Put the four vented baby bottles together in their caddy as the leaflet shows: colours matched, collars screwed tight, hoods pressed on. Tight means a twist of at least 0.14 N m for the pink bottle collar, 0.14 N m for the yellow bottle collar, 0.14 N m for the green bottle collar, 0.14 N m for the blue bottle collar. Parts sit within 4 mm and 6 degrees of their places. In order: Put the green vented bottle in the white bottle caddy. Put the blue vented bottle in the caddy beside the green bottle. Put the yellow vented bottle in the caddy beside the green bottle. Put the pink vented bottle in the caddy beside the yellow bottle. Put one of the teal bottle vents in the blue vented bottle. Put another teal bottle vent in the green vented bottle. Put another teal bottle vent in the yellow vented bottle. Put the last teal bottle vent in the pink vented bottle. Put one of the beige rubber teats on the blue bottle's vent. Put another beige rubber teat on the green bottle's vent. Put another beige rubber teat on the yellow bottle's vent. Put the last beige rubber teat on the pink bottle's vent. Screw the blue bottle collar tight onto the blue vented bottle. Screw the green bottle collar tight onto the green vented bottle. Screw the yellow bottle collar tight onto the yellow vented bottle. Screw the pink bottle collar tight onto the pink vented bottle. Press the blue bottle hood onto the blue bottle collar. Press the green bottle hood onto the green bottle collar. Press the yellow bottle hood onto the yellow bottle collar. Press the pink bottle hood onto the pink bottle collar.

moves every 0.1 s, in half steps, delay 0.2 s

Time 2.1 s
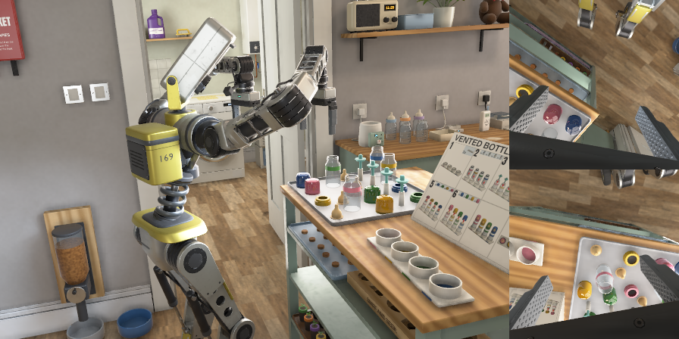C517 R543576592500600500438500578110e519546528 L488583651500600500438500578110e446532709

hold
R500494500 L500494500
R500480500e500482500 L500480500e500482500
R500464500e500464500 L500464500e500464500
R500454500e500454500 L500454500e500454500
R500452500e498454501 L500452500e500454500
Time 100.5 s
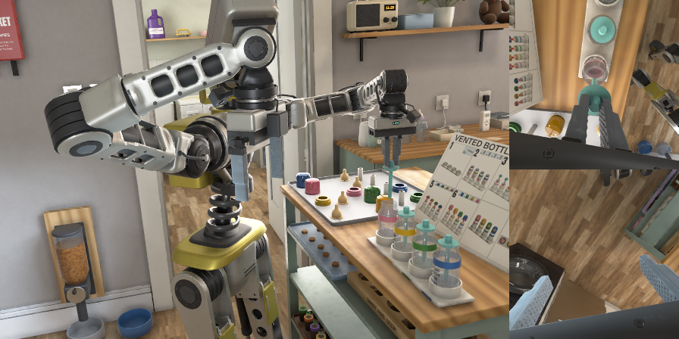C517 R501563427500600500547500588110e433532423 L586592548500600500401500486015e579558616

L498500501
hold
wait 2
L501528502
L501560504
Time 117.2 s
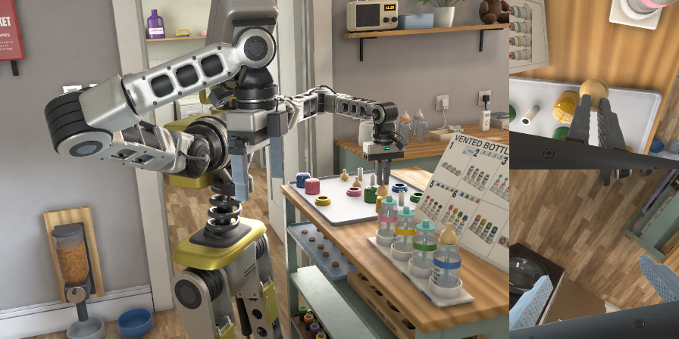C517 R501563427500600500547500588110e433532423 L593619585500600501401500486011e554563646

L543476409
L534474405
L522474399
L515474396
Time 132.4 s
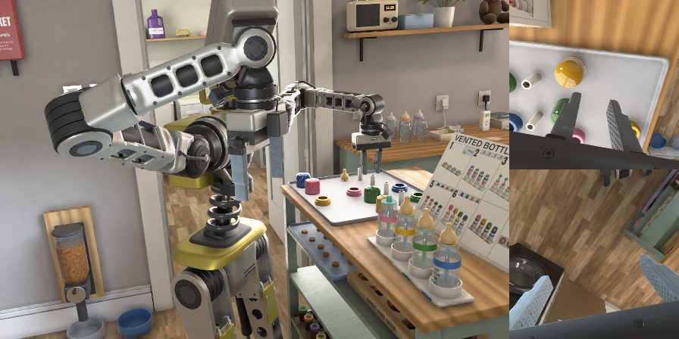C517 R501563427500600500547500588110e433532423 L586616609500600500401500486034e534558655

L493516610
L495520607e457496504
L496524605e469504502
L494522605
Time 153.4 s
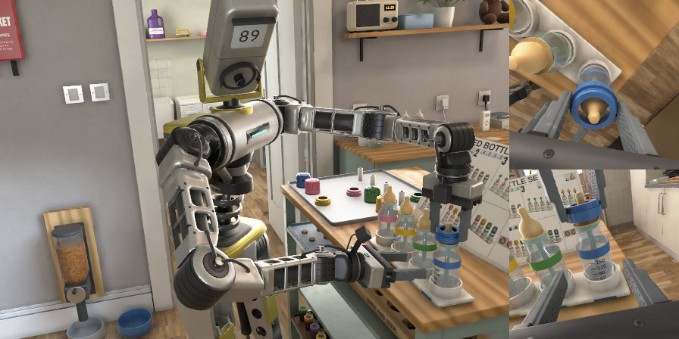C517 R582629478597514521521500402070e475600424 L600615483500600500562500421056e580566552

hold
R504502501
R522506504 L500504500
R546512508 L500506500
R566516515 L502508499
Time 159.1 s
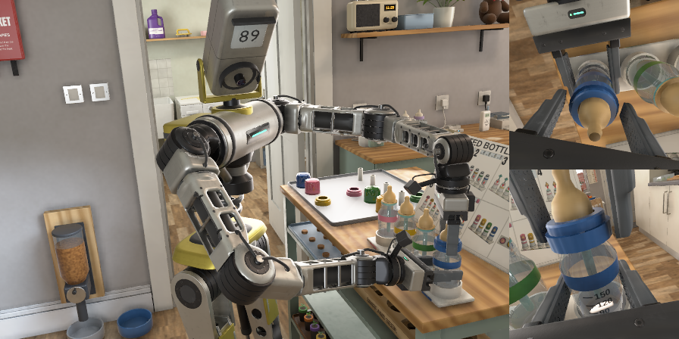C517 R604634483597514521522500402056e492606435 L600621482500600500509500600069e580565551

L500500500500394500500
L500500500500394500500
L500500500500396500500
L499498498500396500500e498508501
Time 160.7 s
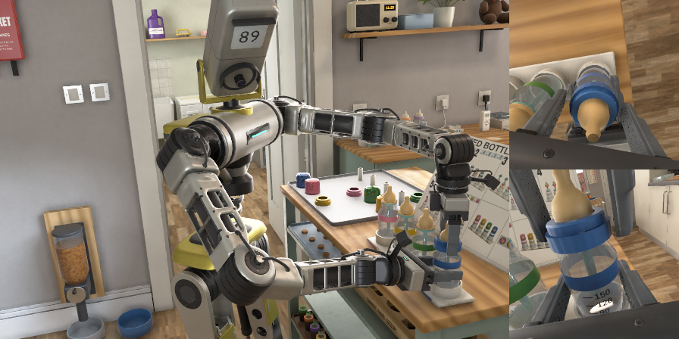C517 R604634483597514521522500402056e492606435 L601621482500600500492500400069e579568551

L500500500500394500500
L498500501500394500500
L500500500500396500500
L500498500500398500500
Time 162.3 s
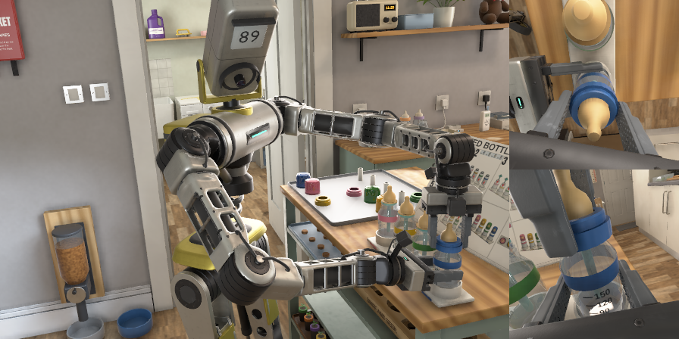C517 R604634483597514521521500402056e492606435 L601621482500600500600500492056e579569551

L500502500500594500500
L500502500500604500500
L500502500500606500500
L500502500500604500500
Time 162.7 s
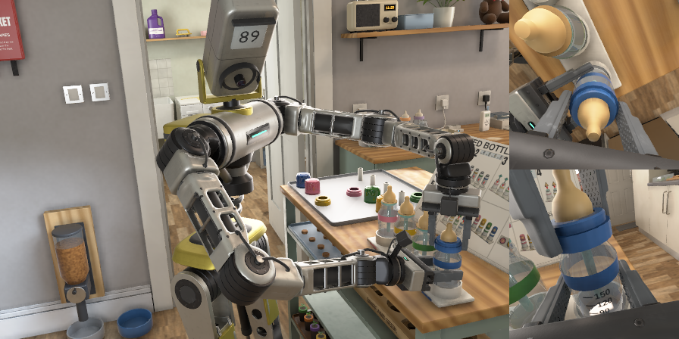C517 R604634483597514521521500402056e492606435 L601621482500600500583500445056e579569551

L500502500500604500500
L499502502500606500500
L499502502500606500500
L500502500500604500500
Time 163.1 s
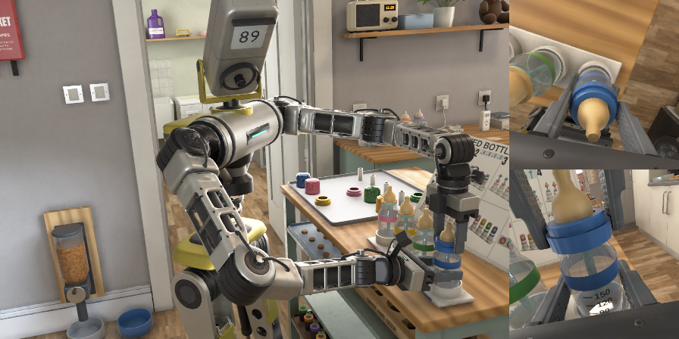C517 R604634483597514521521500402056e492606435 L601621482500600500520500402056e579568551

L500502500502604499500
L500502500502604499500
L501500502502606499500
L501500502500606500500
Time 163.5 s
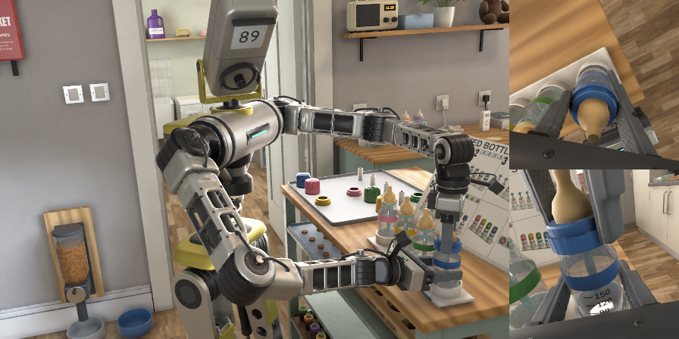C517 R604634483597514521522500402056e492606435 L600621482500600500454500411056e579567551

L500502500500604500500
L502502499502604499500
L502502499502596499500
L500502500499582498500
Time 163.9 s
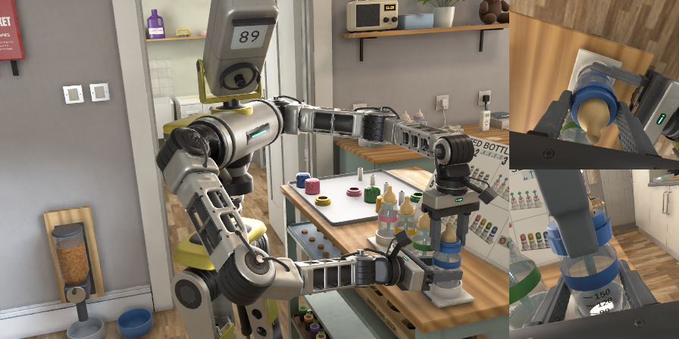C517 R604634483597514521521500402056e492606435 L600621482500600500402500478056e579567551

L500502500500566500500
L500500500500548500500
L499500498500530500500
hold
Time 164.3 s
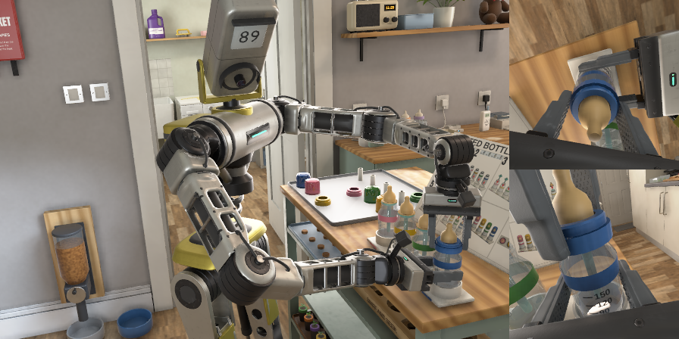C517 R604634482597514519519500402056e492606435 L601621482500600501405500531056e579566551

hold
hold
R499500504498494501514 L497500497498506501514
L497500497498506501512
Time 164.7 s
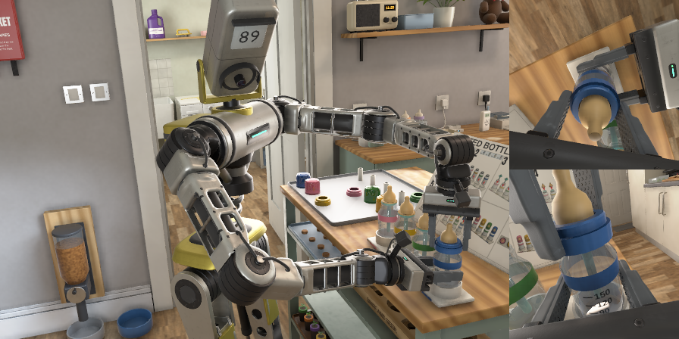C517 R604634482597514519519500402056e492606435 L601621482500600501407500538056e579566551

hold
L502500501
R486496496 L502484501
R462492492 L502456501
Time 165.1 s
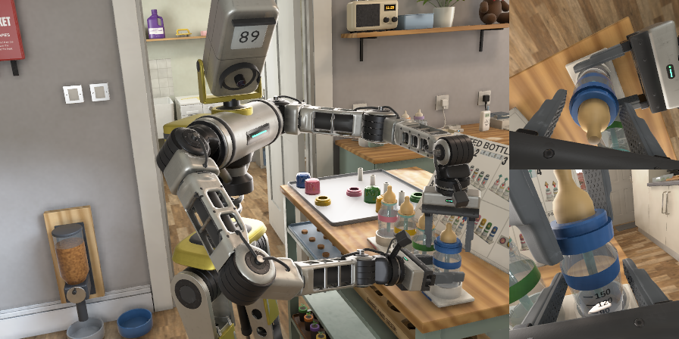C517 R604635483597514521521500402070e492606435 L600621482500600500408500540068e579566551

R439488488 L501426502
R425482484 L498406507
R424478494 L501404520500496500500
R429480520 L509412541502490499500
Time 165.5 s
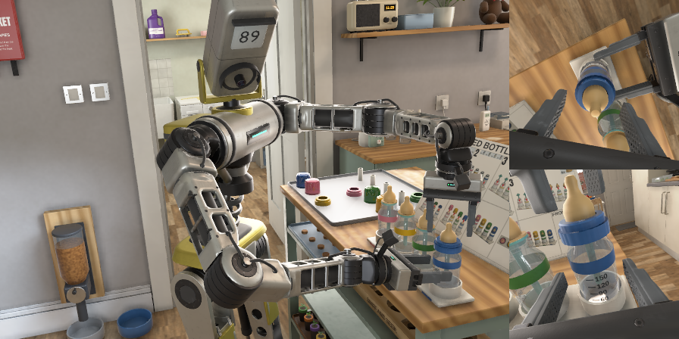C517 R594632481597514521521500402070e486604430 L601610482500600500408500540068e580562551

R445486550 L517432560500482500505
R463494577e515514517 L523456575500472500500
R477498583 L524478587501466502500e523500575
R485500573 L525492597501464502500
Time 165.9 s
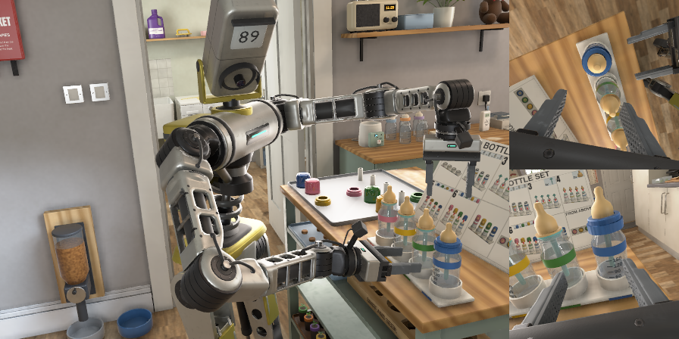C517 R580629487597514521521500402070e478603426 L603593492501600500405501531068e582553558

R489502549 L522500602500462500500e515496598
L522500602500462500500e506490598
R499502504 L520498602501464502500
L520496602501464502500
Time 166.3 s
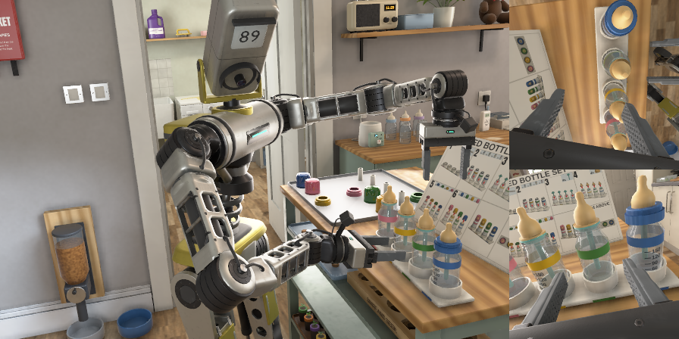C517 R577629501597514521521500402070e483607431 L608591513501600500400501504073e586553578

L523492606502464501500
L524490610502464499500
L526494607500464500500
L525500605500462500500
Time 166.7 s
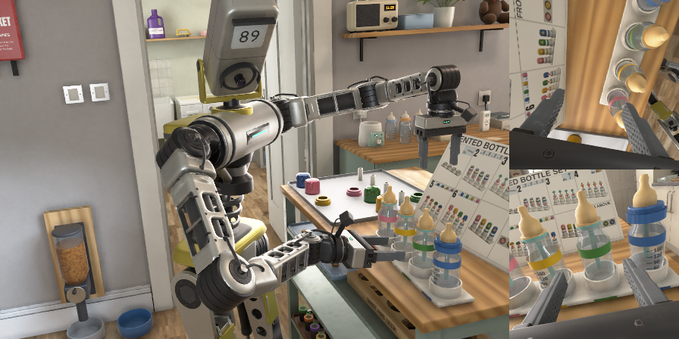C517 R577629501597514521522500402070e483607431 L613590536500600500403500476073e585553597

L524504603501462502500
L525502605502464501500
L525498605502464499500
L524496603500464500500
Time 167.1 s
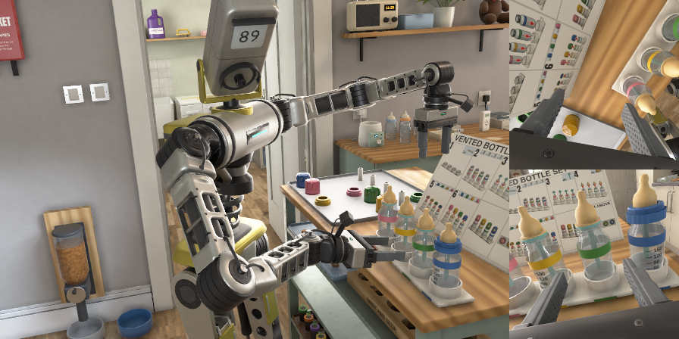C517 R577629501597514521522500402070e483607431 L618590559500600500413500450073e580554614

L524496603500464500500
L524500603500464500500
L522504602500464500500
L518508603502464499500
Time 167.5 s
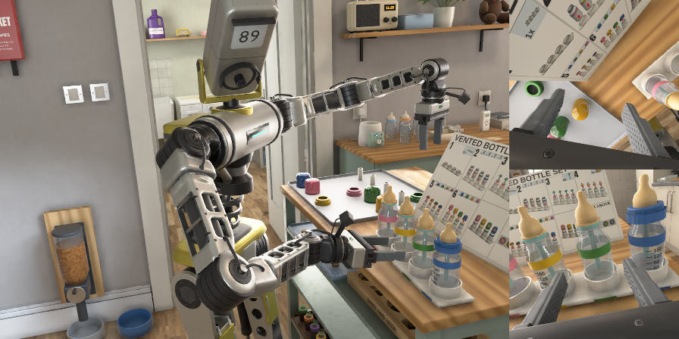C517 R577629501597514521522500402070e483607431 L624589581500600500430500429073e573556626

L520514602502462499500
L523520597500462500500
L523530589500464500500
L521536581502464499500
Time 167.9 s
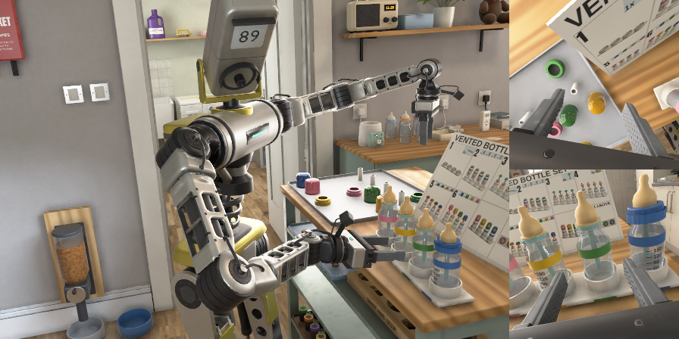C517 R577629501597514521522500402070e483607431 L628591601500600500449500414073e567557634

L515546575502466499500
L507554564500470500500
L504566553500480500500
L504576543
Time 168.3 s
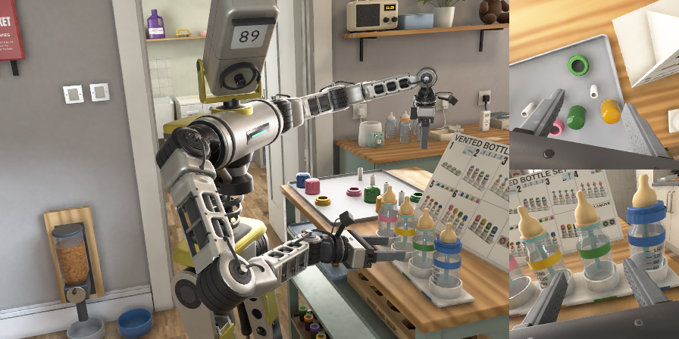C517 R577629501597514521521500402070e483607431 L632599619500600500474500403073e564559637

L504582530
L503586520
L503588510
L505586503
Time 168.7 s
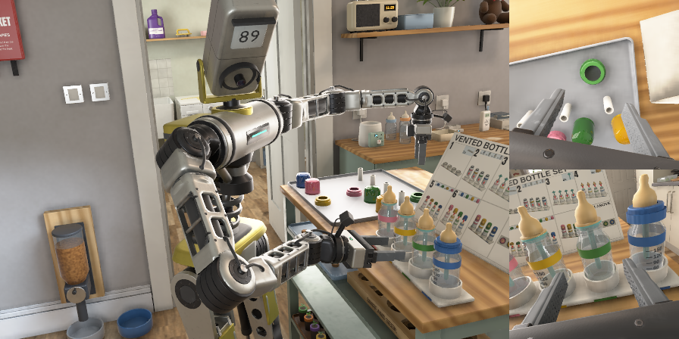C517 R577629501597514521521500402070e483607431 L633617629499600500483500401073e562562639

L504580499
L501570498
L499548498
L500520500
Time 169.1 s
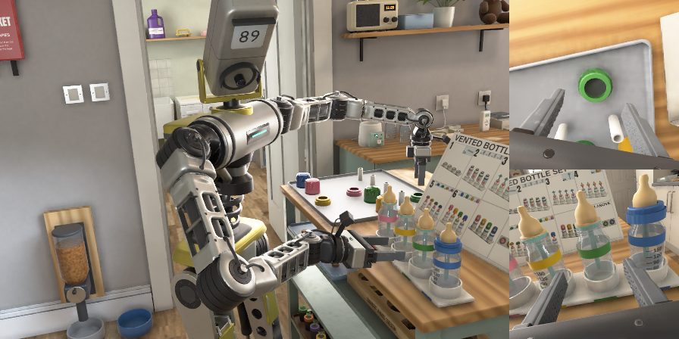C517 R577629501597514521521500402070e483607431 L634633630499600500483500402073e563566638

hold
hold
hold
L498526499500498500500e503498497
L498548499
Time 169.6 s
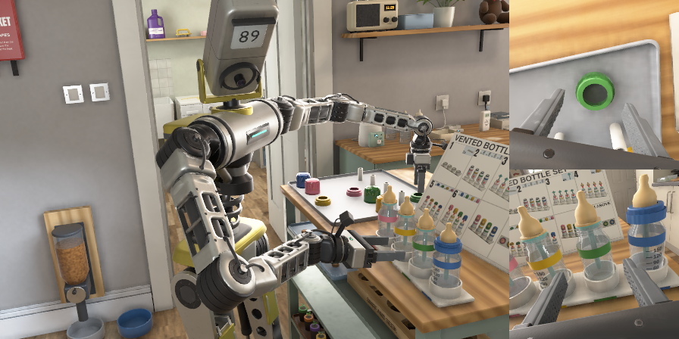C517 R577629501597514521521500402070e483607431 L633639630500600500483500402073e564568637

L500544500
L501532502
L502516499
hold
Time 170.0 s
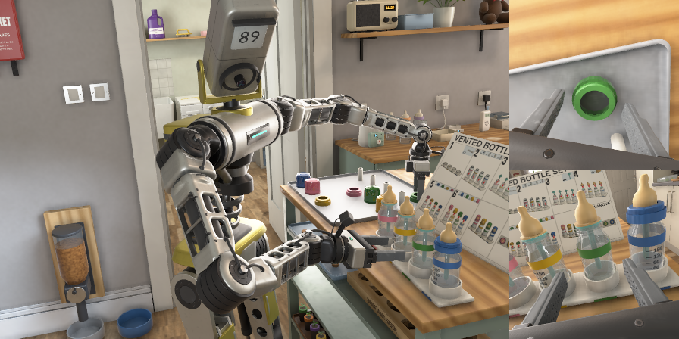C517 R577629501597514521521500402070e483608431 L633647630499600500483500401073e565569636

L500500500
L498500501500500500460
L500500500500500500460
L500500500500500500460
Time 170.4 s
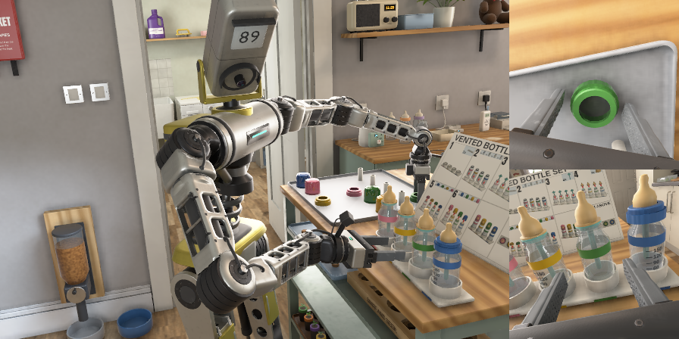C517 R577629501597514521521500402070e483608431 L633649629500600500483500401073e566569635

L500500500500500500490
L500494500500500500490
L500470500500500500490
L500438500
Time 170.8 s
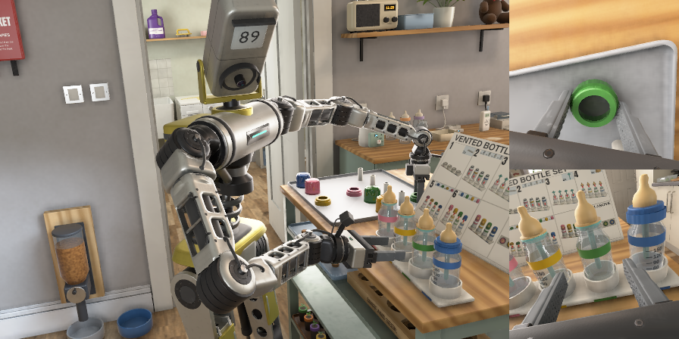C517 R577629501597514521521500402070e483608431 L633649629500600500483500401056e566569635

L504412501
L506396500
L504390499
L496388495
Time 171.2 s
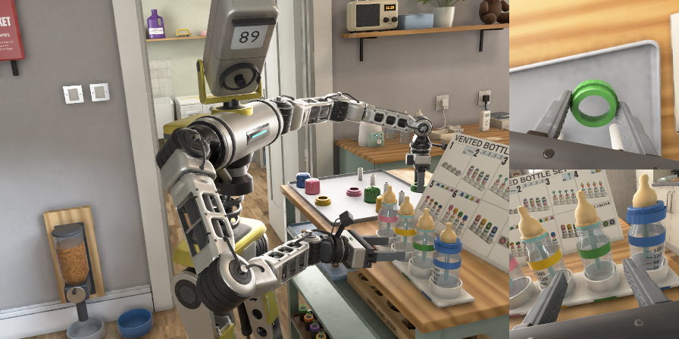C517 R577629501597514521521500402070e483608431 L634637630500600500483500401056e564566637

L487394475
L476406453500496500500
L464432431500490500500
L456458415501486502500
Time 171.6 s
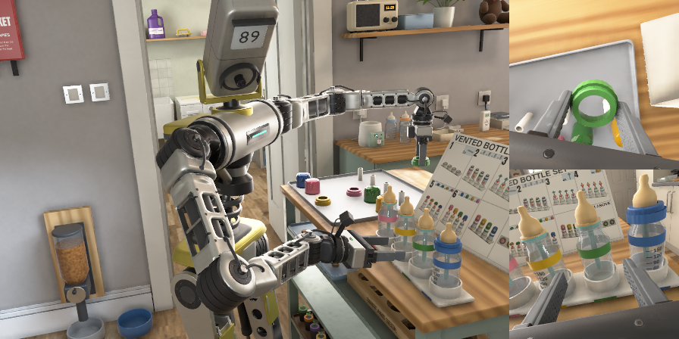C517 R577629501597514521521500402070e483608431 L633613627500600500483500401056e562562639

L452482401501486502500
L448496394499486502500
L448502396499486502500
L451502399498486501500e515496486
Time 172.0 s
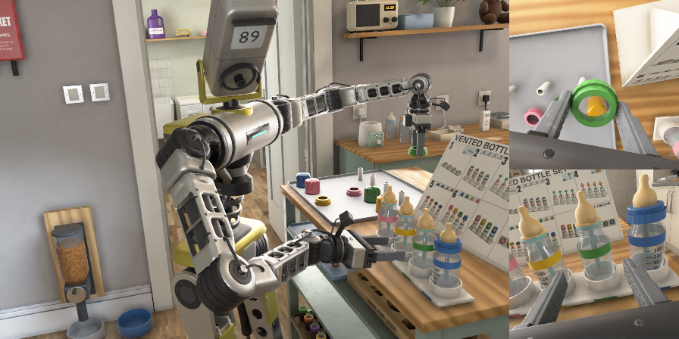C517 R577629501597514521521500402070e483608431 L624602610501600501492501400056e560560641

L455500396498486501500e523492477
R500500500 L458498395498486501500e529492471
L460498395499486502500
L465498396501486502500
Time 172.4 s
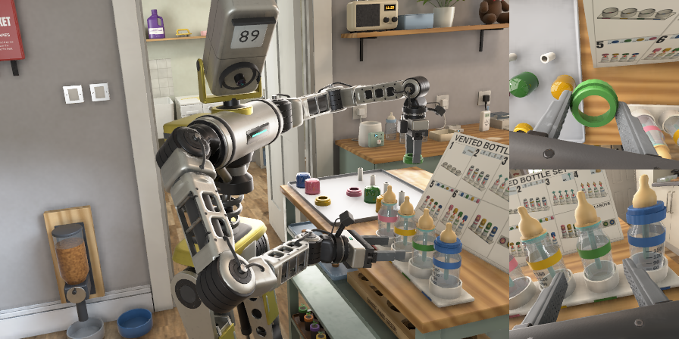C517 R577629501597514521521500402070e483607431 L614602588500600500503500400056e563560638

L471496394500486500500
L476496392498486501500
L478496392498486501500
L480496391500486500500
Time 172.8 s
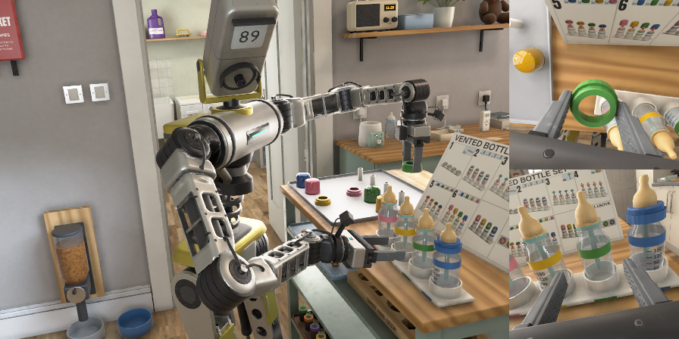C517 R577629501597514521521500402070e483607431 L606602565500600501513501401056e572559628

L478496390500486500500
L475494389500486500500e532486412
L478494390498486499500
L482492391499486498500
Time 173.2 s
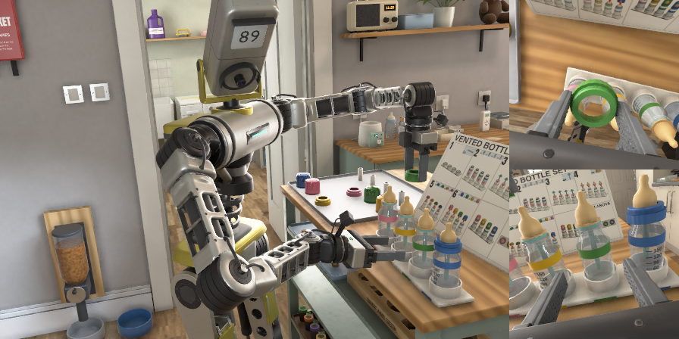C517 R577629501597514521521500402070e483607431 L601601542499600501524501403056e582558610

L484494388500486500500
L487500392500486500500
L491514415498490501500
L495524443498494499500
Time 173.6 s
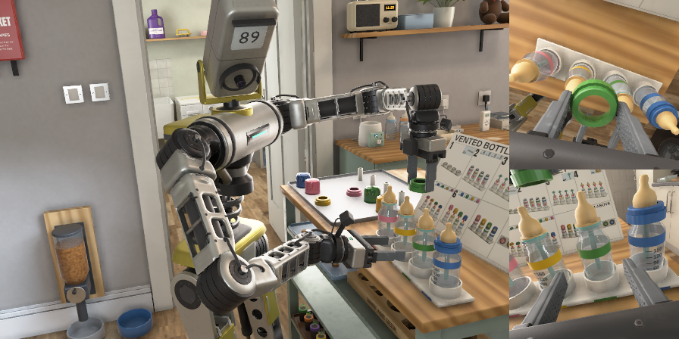C517 R577629501597514521521500402070e483608431 L597599518500600501534501406056e586555588

L499518473498496499500
L500506492
hold
hold
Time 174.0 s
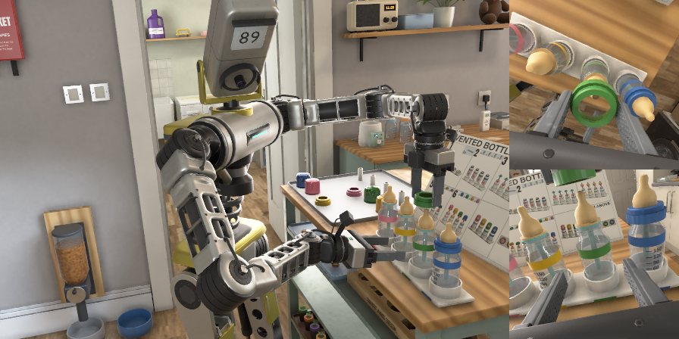C517 R577629501597514521521500402070e483608431 L595603504500600500539500408056e586556575

L500522500
L499544498
L500552500
L500546500
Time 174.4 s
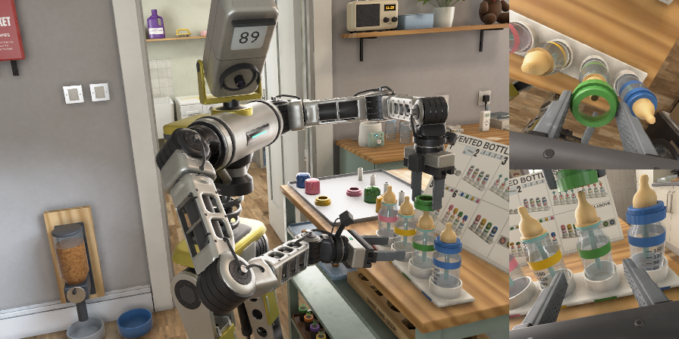C517 R577629501597514521521500402070e483608431 L595606504500600500540500408056e586557575

L501534502
L500522500
L500512500
hold
